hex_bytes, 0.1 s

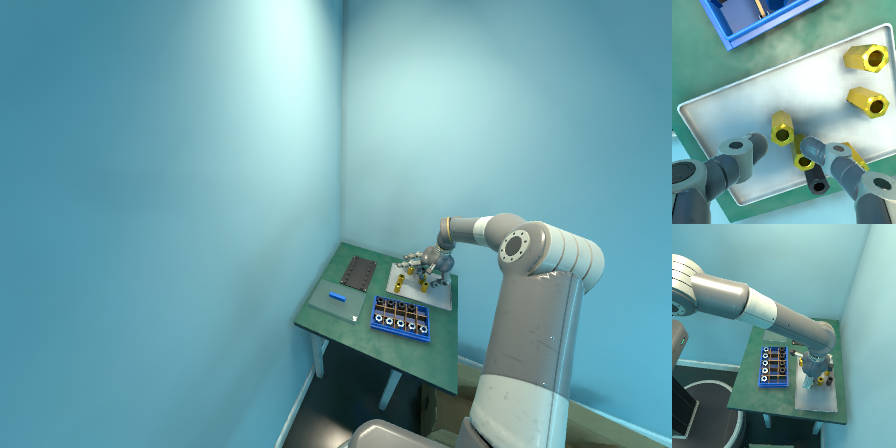R 383 756 594, -4 100 4, -72 -6 70, 29, tips 0 -27 176, 30 123 159, 0 25 178, -30 125 157. Base. Camera 1638, 0 62 79, 100 0 0

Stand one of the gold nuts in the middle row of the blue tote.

8037FF85580B7FA7C5CE4800800800800800800800800800800800800800800800
